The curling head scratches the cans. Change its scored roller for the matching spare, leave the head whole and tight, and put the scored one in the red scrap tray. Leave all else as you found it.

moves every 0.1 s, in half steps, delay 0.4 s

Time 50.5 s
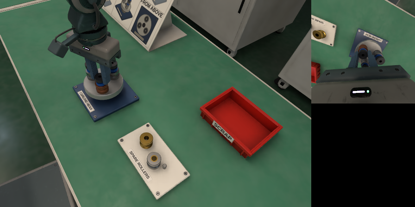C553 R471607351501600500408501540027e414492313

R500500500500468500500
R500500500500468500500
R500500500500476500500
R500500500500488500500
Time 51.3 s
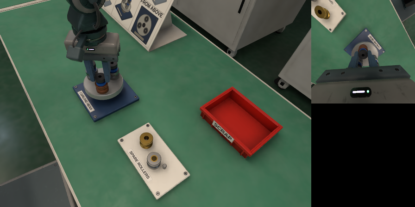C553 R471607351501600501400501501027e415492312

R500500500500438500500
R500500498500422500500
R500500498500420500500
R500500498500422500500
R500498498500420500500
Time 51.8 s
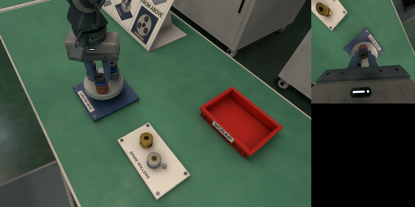C553 R471607351501600501401501486027e416493311

R500498498500420500500
R500498500500420500500
R500498500500420500500
R500498500500420500500
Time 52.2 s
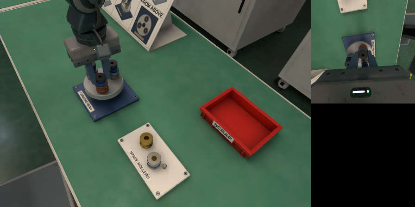C553 R471607351500600501425501434027e417493308

R500498498500420500500
R500498498500420500500
R500498498500420500500
R500498498500420500500
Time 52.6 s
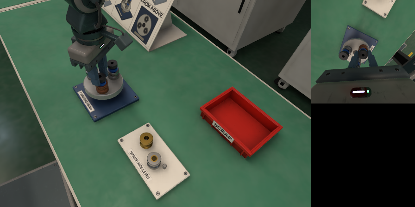C553 R471607351499600501474501403027e419493305

R500498500500424500500
R500498500500440500500
R500500500500456500500
R500500500500466500500
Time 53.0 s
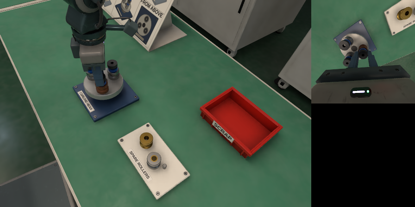C553 R471607351499600500531501405027e421494301

R500500500500468500500
R500500500500468500500
R500500500500466500500
R500500500500468500500
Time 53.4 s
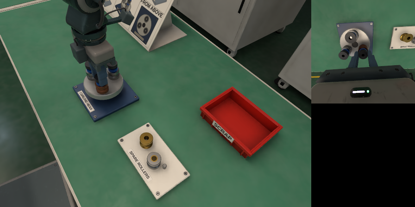C553 R471607351499600500566501425027e423495299

R500498500502478500500
hold
hold
R500500500500500500500
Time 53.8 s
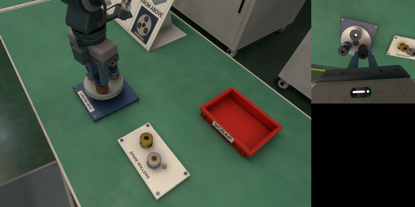C553 R471607351499600499582500443027e432502287

R500498500
Re503504494
R500500500
hold
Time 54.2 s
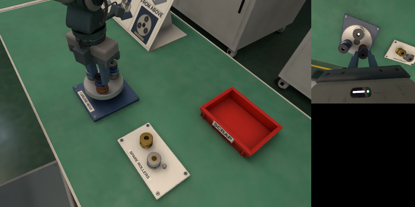C553 R471607351500600500586500449027e434504284

hold
hold
hold
hold
hold
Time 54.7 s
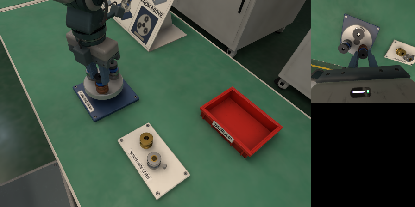C553 R471607351500600500586500449027e435504283

hold
hold
hold
hold
hold
hold
hold
hold
hold
hold
R500500500500500500515
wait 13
R500500500500510500500
R500500500500534500500
R500500500500554500500
R500500502500562500500
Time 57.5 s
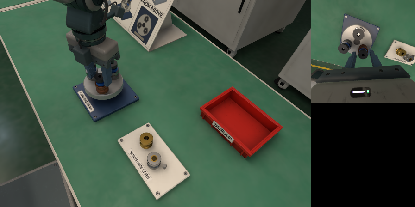C553 R471607351500600500586500449042e435504283

R502500502500564500500
R502498500500564500500
R500498500500564500500
R500500500500562500500
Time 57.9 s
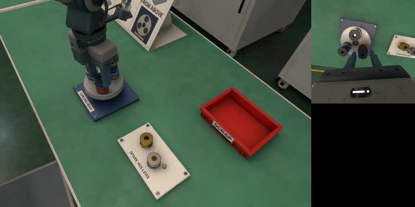C553 R471607351499600500569500428042e432502287

R500500500500562500500
R500500500500564500500
R500500500500564500500
R500500502500562500500
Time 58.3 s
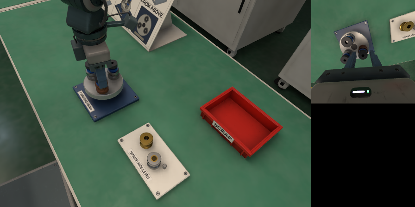C553 R471606351499600500529500404042e429499291

R500500502500562500500
R500500500500564500500
R500500498498564500500
R500498498498564500500
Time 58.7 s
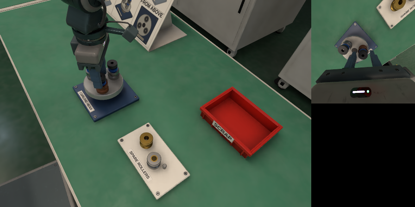C553 R472607351499600501483500401042e426497295

R498500500500564500500
R500500500500562500500
R500500500500562500500
R500500500500564500500
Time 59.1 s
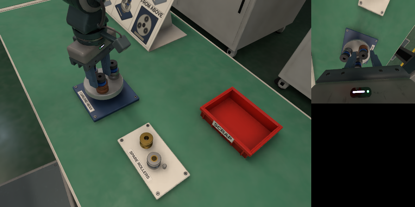C553 R472607351500600500441500419042e423495299

R498500500500564500500
R500500500500562500500
R500500500500562500500
R500498498500564500500
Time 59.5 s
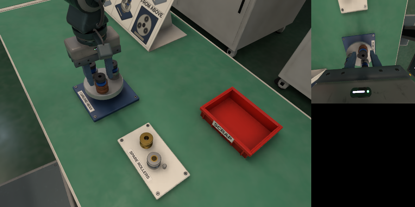C553 R472607351500600500411500454042e421494303

R500498498500564500500
R500500500500564500500
R500500502500564500500
R500500500500554500500
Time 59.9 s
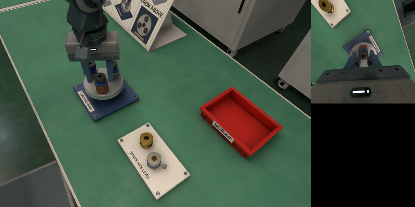C553 R471607350500600500400500499042e419493305

R500500500500530500500
hold
R502500500
hold
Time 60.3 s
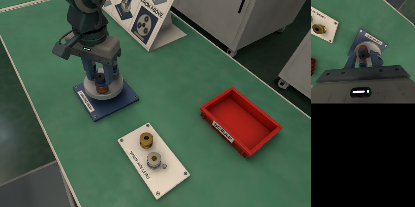C553 R471607350500600500410500544042e417493308

hold
hold
hold
R500500500500500500495
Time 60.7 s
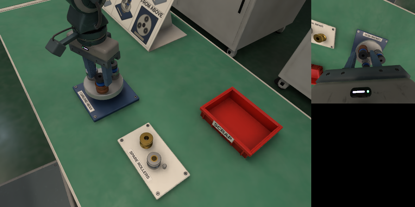C553 R471607350500600500414500551042e417493308

hold
R500500500500500500495
hold
R500500500500500500495
hold
R500500500500500500495
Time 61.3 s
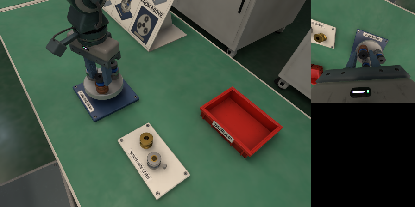C553 R471607350500600500414500551032e418493308

hold
hold
hold
hold
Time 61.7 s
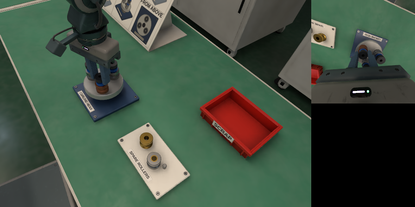C553 R471607350500600500414500551027e418493308

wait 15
R500500500500488500500
R500500500500456500500
R500500500500430500500
R500500500500420500500
R500500500500418500500
R500500500500418500500
R500500500500418500500
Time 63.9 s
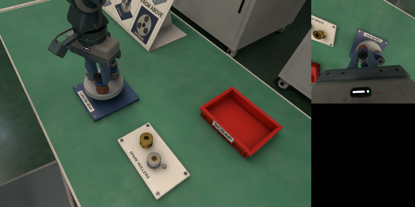C553 R471607350500600500405500532027e418493307

R500500500500418500500
R500500500500418500500
R500500500500418500500
R500500500500418500500
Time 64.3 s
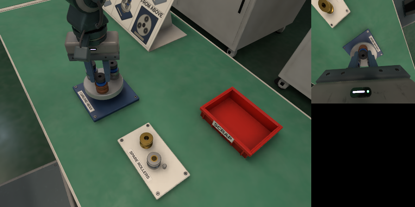C553 R472607351500600500403500474027e420494304

R500500500500418500500
R500500500500418500500
R500500500500418500500
R500500500500418500500
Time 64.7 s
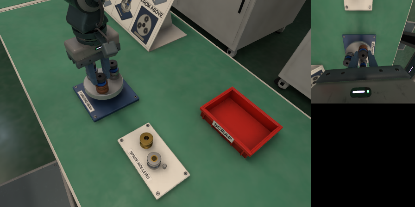C553 R472607351500600500435500424027e422495300

R500500500500418500500
R500500500500418500500
R500500500500418500500
R500500500500420500500
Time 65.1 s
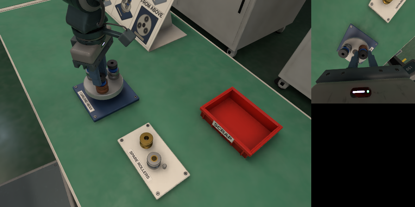C553 R472607351500600500489500401027e425496296

R500500500500422500500
R500500500500426500500
R500500500500430502500
R500500500500454500500
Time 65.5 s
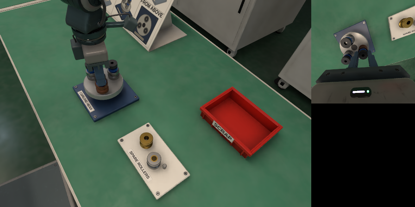C553 R471606351500600500547500412027e429499291

hold
hold
R500500500500500500500
hold
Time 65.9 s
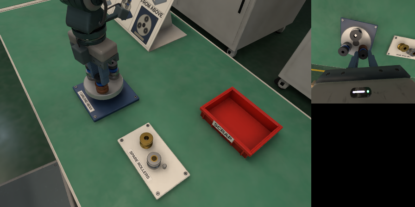C553 R471606351499600499585500447027e434503285

hold
hold
R500498500
Re506506489
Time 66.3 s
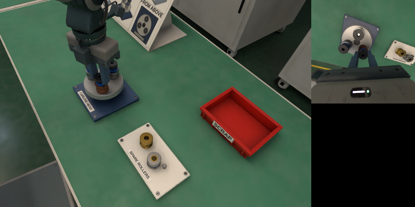C553 R471606351500600500586500449027e434504284

R500500500e500500500
hold
hold
hold
hold
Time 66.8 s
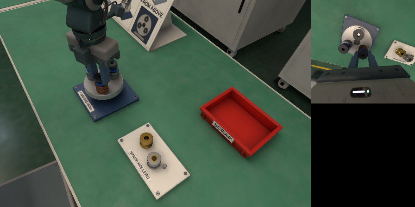C553 R471606351500600500586500449027e435504283

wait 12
R500500500500500500515
hold
hold
hold
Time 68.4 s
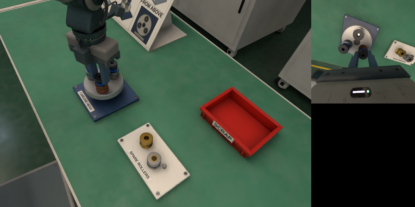C553 R471606351500600500586500449027e434504284

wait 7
R500500500500510500500
R500500500500534500500
R500500500500554500500
R500498500500562500500
R500500500500564500500
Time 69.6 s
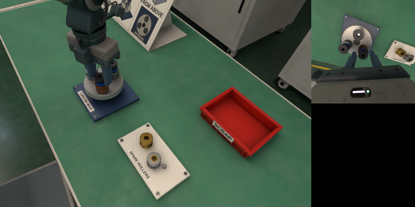C553 R471606351500600500586500449042e434503284

R500500502500564500500
R500500500500564500500
R500498500500562500500
R500500500500562500500
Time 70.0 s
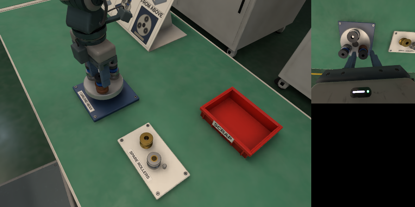C553 R471606351500600500560500420042e431500289

R500500500500564500500
R500500498500564500500
R500498498500564500500
R500500500500562500500
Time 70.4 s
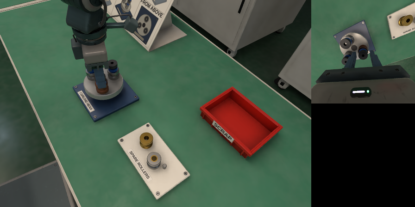C553 R472606351500600500518500402042e427498293

R500500502500562500500
R498500500500564500500
R498500500498564500500
R500500500500562500500
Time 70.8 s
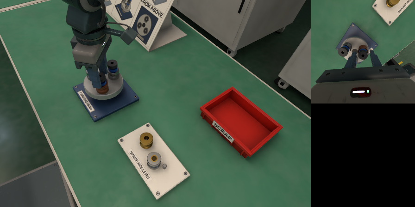C553 R472606351500600501472500404042e424496297

R502500500500562500500
R500500500500564500500
R500500502500564500500
R500500500500564500500
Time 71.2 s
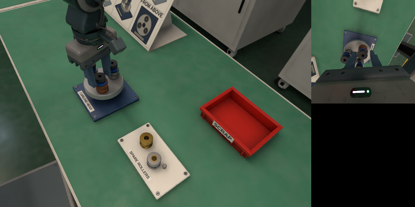C553 R471607351500600500432500427042e422495301

R500498498500564500500
R500498498500562500500
R498500500500562500500
R500500500500564500500
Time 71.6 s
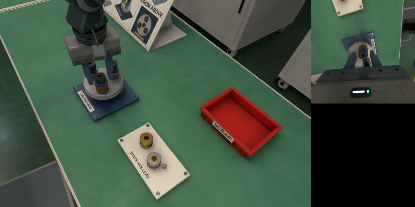C553 R472607351500600500406500465042e420494304

R500500502500564500500
R500500502500564500500
R500500500500554500500
R502500498500530500500
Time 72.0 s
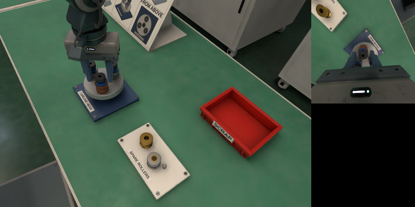C553 R471606350500600500401500511042e418493306

hold
hold
hold
hold
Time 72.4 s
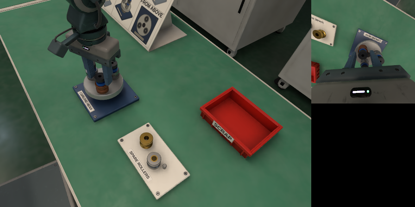C553 R471606350501600500414500551042e417493308

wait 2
R498500500500500500495
hold
R500500500500500500495
hold
R500500498500500500495
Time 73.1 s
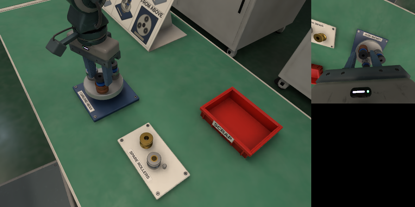C553 R471607350501600500414500551042e417493308

hold
R500498500500500500495
hold
hold
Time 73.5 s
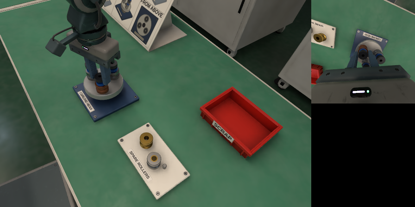C553 R471607350501600500414500551027e417493308

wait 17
R500498498500488500500
R500498498500456500500
R500498500500430500500
R500498500500420500500
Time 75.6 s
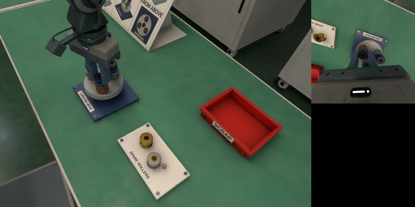C553 R471607350501600500414500551027e417493308

R500498500500418500500
R500498500500418500500
R500498498500418500500
R500498498500418500500
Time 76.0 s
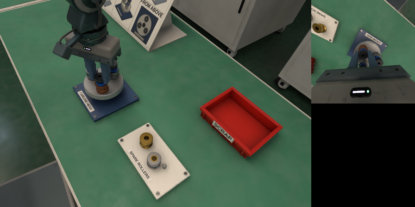C553 R471607350500600500402500518027e418493306

R500498498500418500500
R500498500500418500500
R500498500500418500500
R500498500500418500500
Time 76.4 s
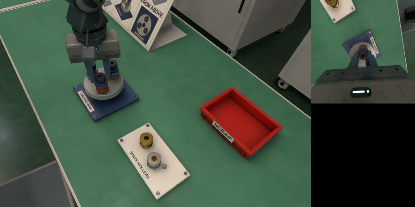C553 R472607351500600501408500460027e420494303

R500498500500418500500
R500498500500418500500
R500498500500418500500
R500498500500418500500
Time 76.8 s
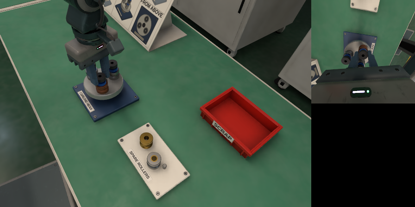C553 R472606351500600501447500415027e423495300

R500498500500418500500
R500498500500418500500
R500498500500420500500
R500500500500424500500
